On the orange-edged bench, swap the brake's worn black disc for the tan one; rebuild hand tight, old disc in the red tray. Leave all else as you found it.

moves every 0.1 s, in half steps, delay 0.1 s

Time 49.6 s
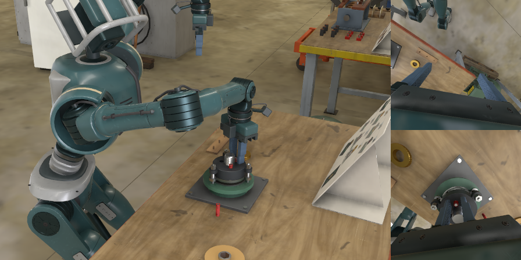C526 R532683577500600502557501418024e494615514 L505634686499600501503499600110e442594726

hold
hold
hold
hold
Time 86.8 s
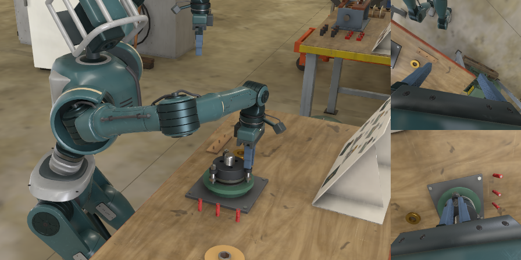C526 R540682567502600500470501405012e492617510 L505634686499600501503499600110e442594726

R500502500500388500500
R500502500500388500500
R499500498500388500500e500506497
R499500498501388502500
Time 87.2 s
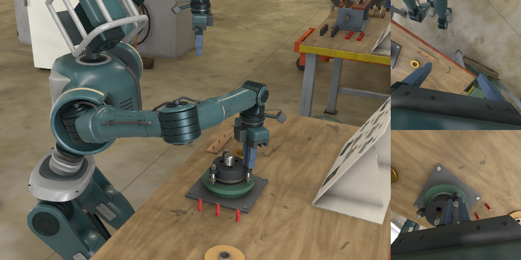C526 R540682567501600502552501415012e493621509 L505634686499600501503499600110e442594726

R500500500501386502500
R500500500500386500500
R500498500500388500500
R500498500500388500500e502506499
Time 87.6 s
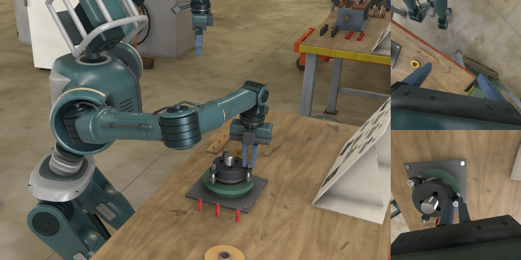C526 R540682567499600502599501484012e493623508 L505634686499600501503499600110e442594726

R500498500500388500500
R500496500500388500500
R500496500500388500500
R500496500500388500500
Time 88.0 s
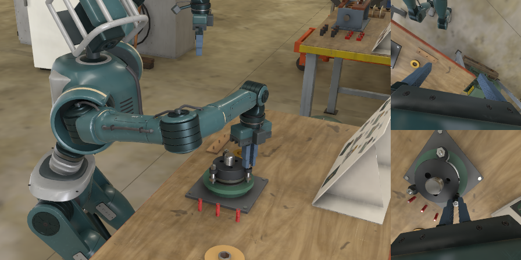C526 R540682567498600500570501571012e493626508 L505634686499600501503499600110e442594726

R500496500500388500500e501504502
R500496500500396500500
R503492500500434500500
R503494500
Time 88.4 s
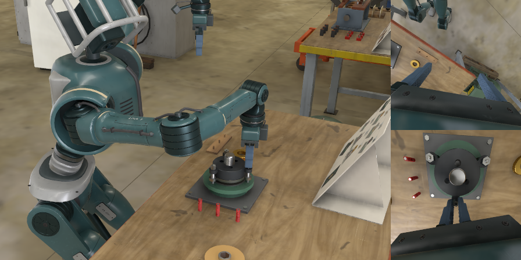C526 R540681567498600499510501599012e494627508 L505634686499600501503499600110e442594726

R501496502500496500500
hold
hold
hold
R500486500500506500500
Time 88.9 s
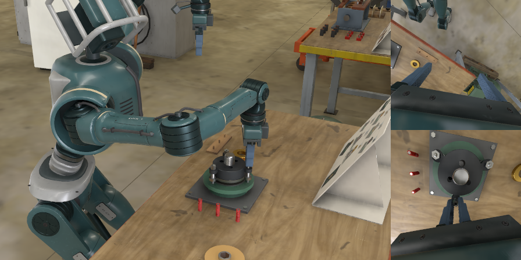C526 R540680567498600499505501600012e494627508 L505634686499600501503499600110e442594726

R498472501500516500500
R496472514500538500500
R491480532500562500500
R483494563500582500500e517478538
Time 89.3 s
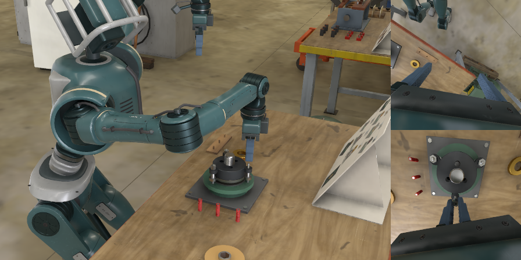C526 R539675570498600499526501597012e494624510 L505634686499600501503499600110e442594726

R477508589500590500500e525478555
R473524599500588500500
R471534597500582500500
R472546592500578500500
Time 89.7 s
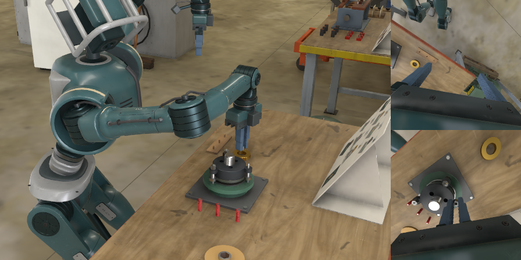C526 R534678589498600500579502561012e500621524 L505634686499600501503499600110e442594726

R475556586502576499500
R481566573502570499500
R487570554502564499500
R489564536503554500500e511518533
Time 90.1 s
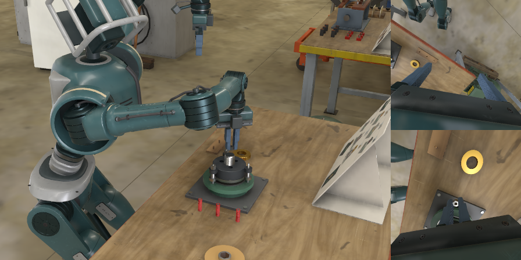C526 R530689604498600501599501516012e504624534 L505634686499600501503499600110e442594726

R493554522503544500500e507514523
R495542510500532500500e505516512
R498530501500520500500
R502522499500510500500
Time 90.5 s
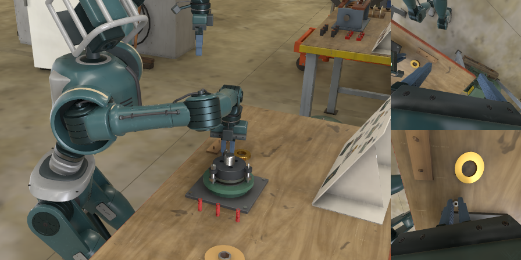C526 R528702610499600502598501480012e506629540 L505634686499600501503499600110e442594726

R502518499
R500510500
hold
R500504500500500500500
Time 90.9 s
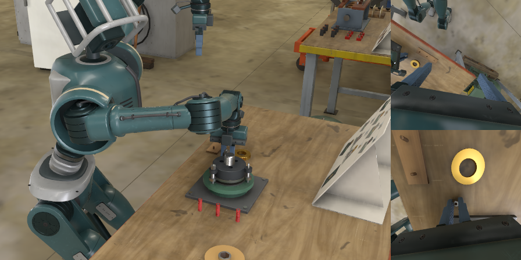C526 R528705610499600502597501477012e506630540 L505634686499600501503499600110e442594726

hold
R500504500500500500515
R500504500500500500512
hold
hold
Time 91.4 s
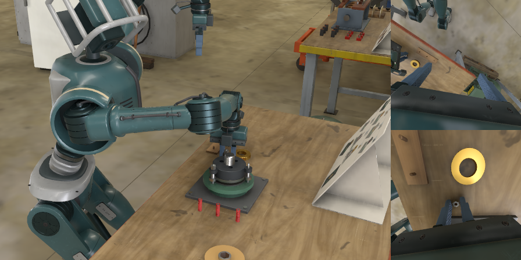C526 R528705610499600502597501477024e506630540 L505634686499600501503499600110e442594726

R500496500
R498478501500508500500
R498456501500522500500
R498440494500552500500
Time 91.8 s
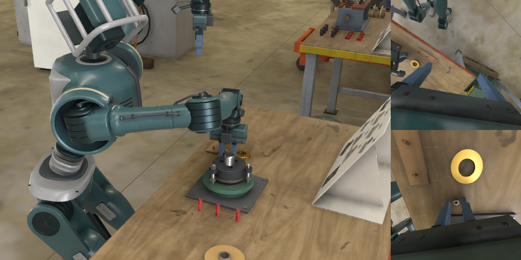C526 R528700610499600502595501470024e506627540 L505634686499600501503499600110e442594726

R495432486500584500500
R496432477500604500500
R496438469500612500500e479448476
R497444463500614500500e475448471
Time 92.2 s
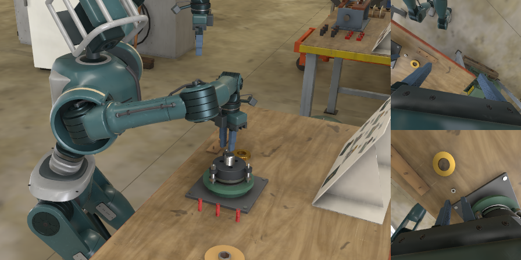C526 R527686605502600502550501413024e502617535 L505634686499600501503499600110e442594726

R497450460498614501500e475454469
R497460457498614501500e474458470
R497470457500614500500e472462471
R496480459500614500500e472466471
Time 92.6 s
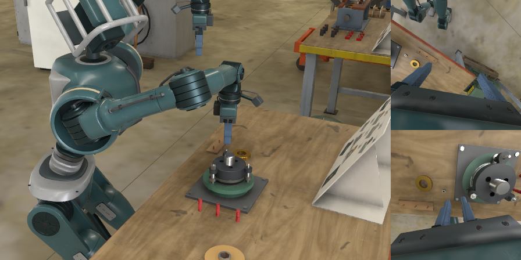C526 R526678597502600500477501403024e498609530 L505634686499600501503499600110e442594726

R497488460500614500500
R498498467500606500500
R497506476500596500500
R498508486498582501500
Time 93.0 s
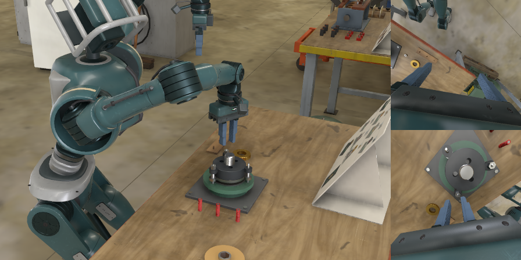C526 R525676589502600499409502459024e491602524 L505634686499600501503499600110e442594726

R500510494500566500500
R500518500500540500500
R499526498500516500500
R499526498
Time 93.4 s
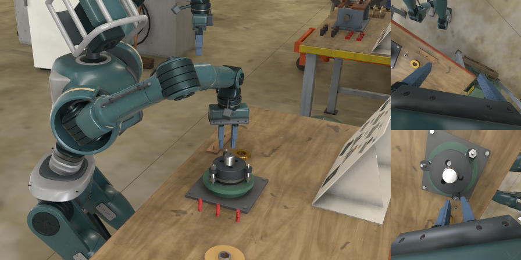C526 R525680588502600498400501491024e491601525 L505634686499600501503499600110e442594726

R499520498
R499512498500500500500
R500504500
hold
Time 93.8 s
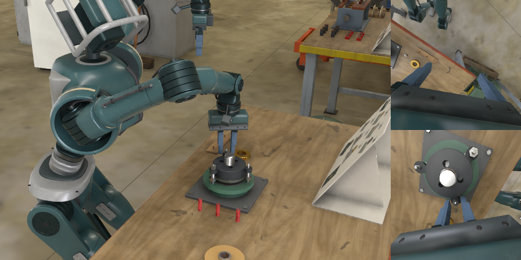C526 R525683588502600498400501492024e492602525 L505634686499600501503499600110e442594726

hold
R500500500500500500476
hold
hold
hold
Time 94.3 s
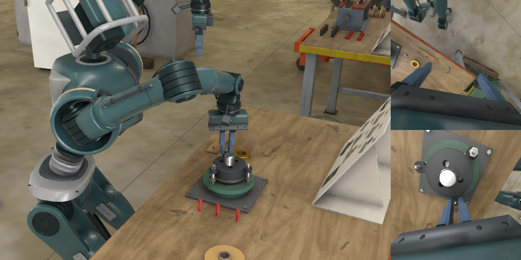C526 R525683588502600498400501492013e492602525 L505634686499600501503499600110e442594726

hold
hold
R500500500500474500500
R500500500500428500500
R500500497500398500500e508520488
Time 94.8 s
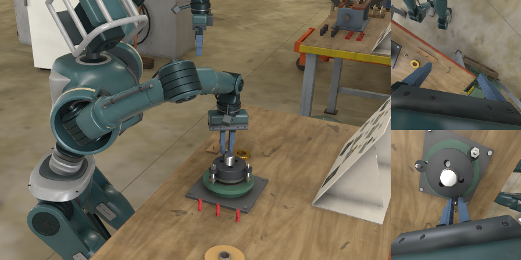C526 R525683588502600498401501484012e492603525 L505634686499600501503499600110e442594726

R500500497500388500500
R500500497500386500500
R500500497500388500500
R502498499500388500500
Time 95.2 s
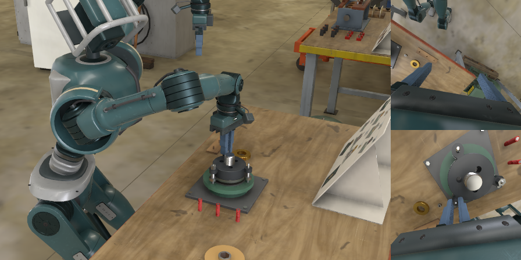C526 R525683587502600500454501411012e495609521 L505634686499600501503499600110e442594726

R503498497500386500500
R504498499500386500500e505516496
R504498499500388500500
R503500500500388500500
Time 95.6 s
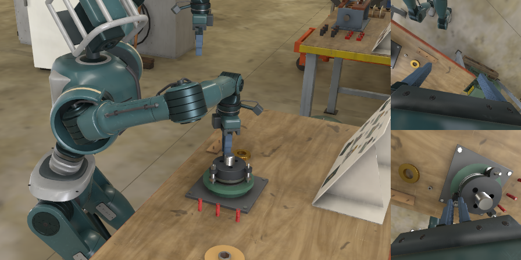C526 R525682587501600502527501404012e496613520 L505634686499600501503499600110e442594726

R503500500500388500500
R503500500502388499500
R503498500502386499500e503514495
R503498500500386500500
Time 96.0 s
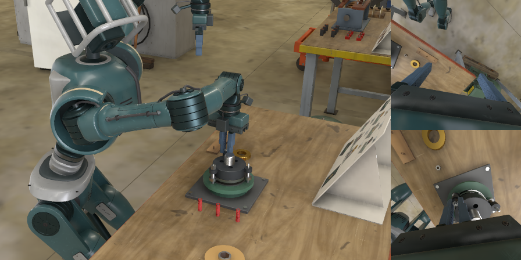C526 R525682587499600502594501467012e497619518 L505634686499600501503499600110e442594726

R503498500500386500500
R502498499502386499500
R502498499502388499500e500512494
R500498500500388500500
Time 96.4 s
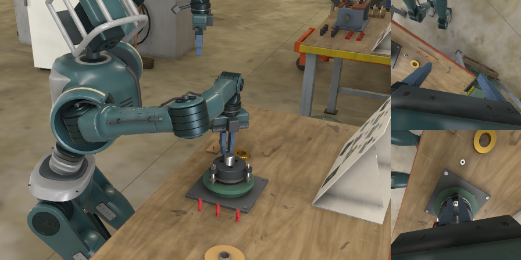C526 R526682588498600501591501541012e498622518 L505634686499600501503499600110e442594726

R500498500500386500500
R500498500500386500500
R500498500500388500500e502508499
R500498500500388500500
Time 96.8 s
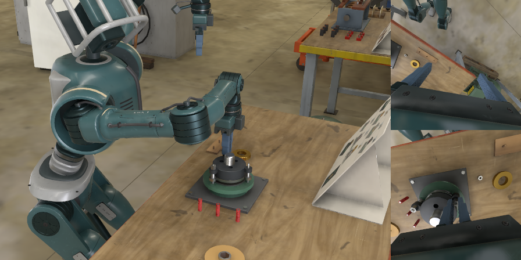C526 R525682588498600499518501598012e499625517 L505634686499600501503499600110e442594726

R500498500500386500500
R500498500500386500500
R502498499500388500500e501504502
R502500499500412500500
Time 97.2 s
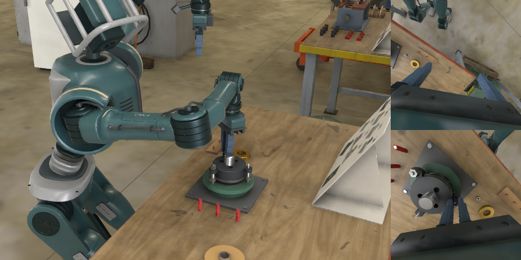C526 R525682588499600498445501584012e499628517 L505634686499600501503499600110e442594726

R502500499500458500500
hold
hold
R502500499500508500514
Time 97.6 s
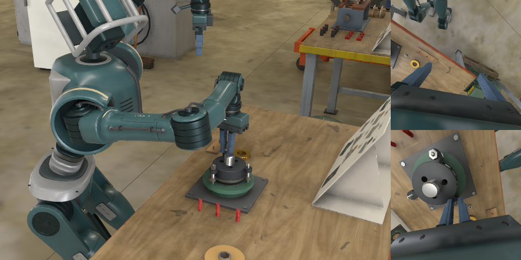C526 R525682588499600498417501556012e499628517 L505634686499600501503499600110e442594726

R502500499500518500512
R502500499500536500500
R498502501500558500500
R498502501500586500500
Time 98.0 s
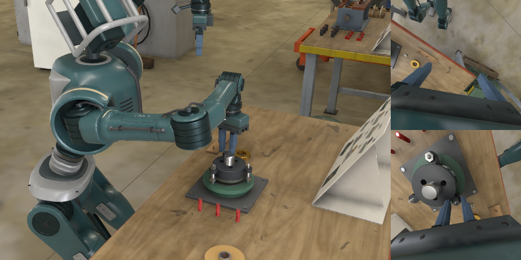C526 R525682588499600498430501572024e499628517 L505634686499600501503499600110e442594726

R497500500500606500500
R499500498500616500500e496484498
R499500498500618500500
R500500500500618500500
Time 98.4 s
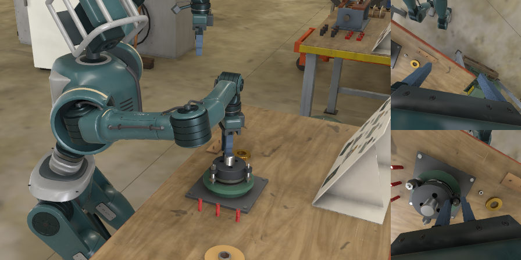C526 R525683588498600499503501600024e498625517 L505634686499600501503499600110e442594726

R500500500500618500500
R500500500500618500500e496482501
R500500500500616500500
R501498502500618500500
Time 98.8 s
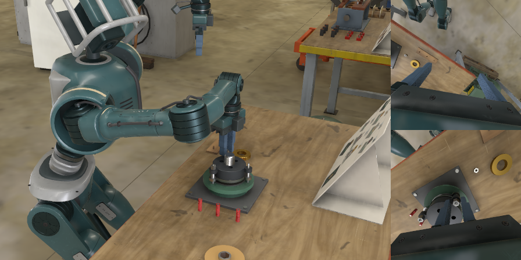C526 R525683588498600501580501560024e498622518 L505634686499600501503499600110e442594726

R501498502500618500500e497482505
R500500500500618500500
R500500500500618500500
R500500500500618500500e494478505
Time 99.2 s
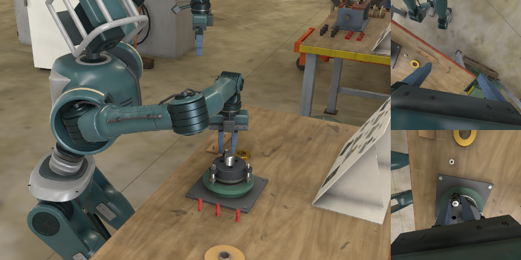C526 R526682587499600502599501486024e497619518 L505634686499600501503499600110e442594726

R500500500500618500500
R500498500500618500500
R500500500500616500500
R500500500500616500500e494476508
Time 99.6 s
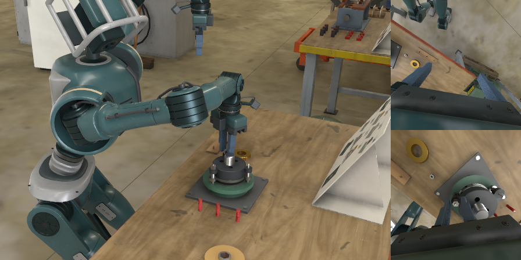C526 R526682587501600502550501414024e496615519 L505634686499600501503499600110e442594726

R500500500500618500500
R500498500500618500500
R499498498500618500500
R500500500500618500500e491470514
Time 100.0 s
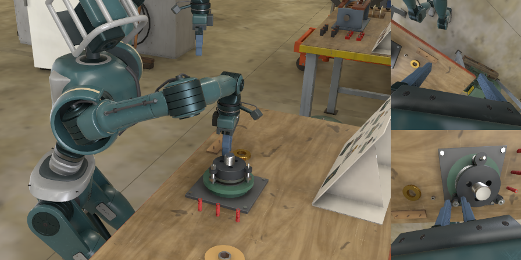C526 R525682587502600501454501411024e494609521 L505634686499600501503499600110e442594726

R498500501500610500500
R498500501500568500500
R500500500498522501500
hold
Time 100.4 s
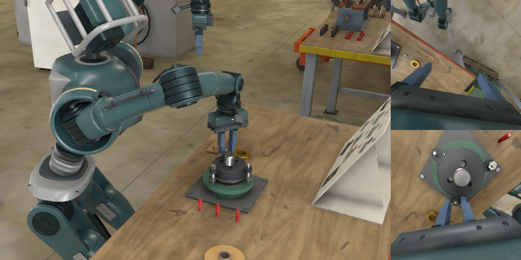C526 R525682587502600499410501456024e493605523 L505634686499600501503499600110e442594726

R500500500500500500500
hold
hold
R500500500500492500476
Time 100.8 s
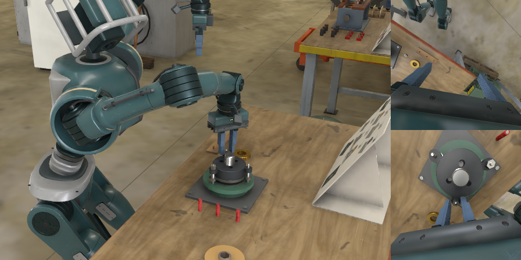C526 R525682587502600499410501457024e493605523 L505634686499600501503499600110e442594726

R500500500500482500500
R502500499500462500500
R502500499500440500500
R500500500500414500500
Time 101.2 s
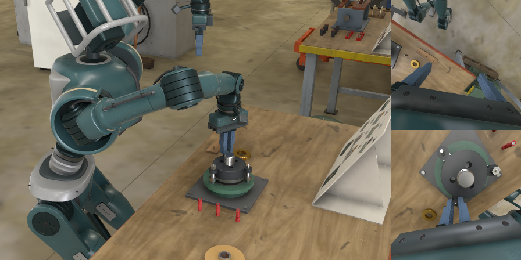C526 R525682587502600499422501438013e493606523 L505634686499600501503499600110e442594726

R502500499500394500500
R502500499500384500500
R502500499500382500500e506520492
R502500499500382500500
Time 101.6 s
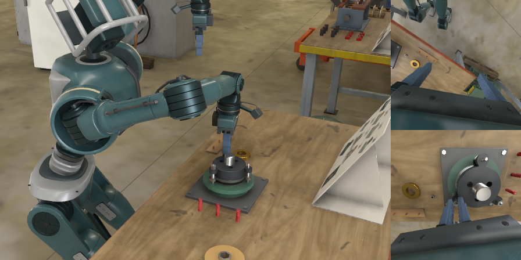C526 R525682587502600501491501400012e495611520 L505634686499600501503499600110e442594726

R502500499500382500500
R502500499500382500500
R502500499500382500500e503516495
R502500499500382500500
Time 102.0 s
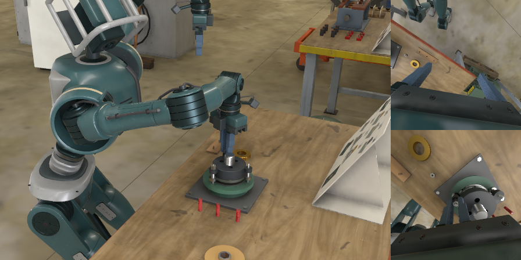C526 R526682587500600502579501439012e497617519 L505634686499600501503499600110e442594726

R502498499500384500500
R502498499500384500500
R503498497500382500500e502514493
R503498497500382500500
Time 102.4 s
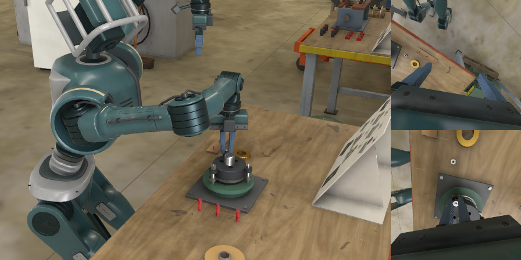C526 R525682588499600502599501512012e497620518 L505634686499600501503499600110e442594726

R503498497500382500500
R504498499500382500500
R504498499500382500500e503510500
R504498499500382500500
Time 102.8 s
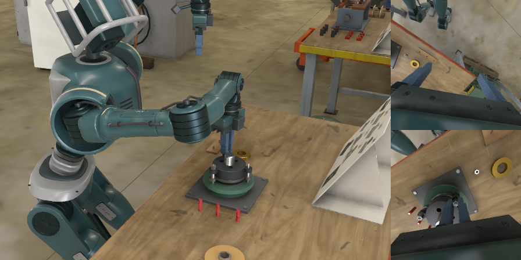C526 R525682588497600500542501591012e498624517 L505634686499600501503499600110e442594726

R504498499500382500500
R504498499500384500500
R504498499502384499500e500508497
R504498499502382499500
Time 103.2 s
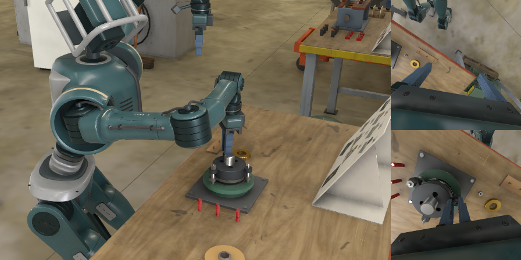C526 R525682588498600498466501594012e499627517 L505634686499600501503499600110e442594726

R504498499500390497500
R506498500500432497500
R506500500500476500500
hold
